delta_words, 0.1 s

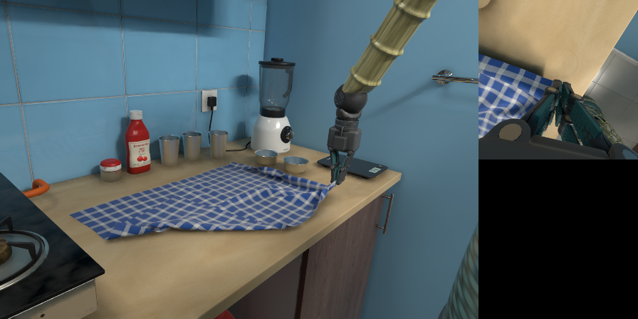R 310 347 922, 0 100 0, 84 0 -54, 3. Camera 1233, 2 32 95, 100 -5 0

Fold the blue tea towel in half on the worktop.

R right 12 down 28 away 1 cw 7 open 2
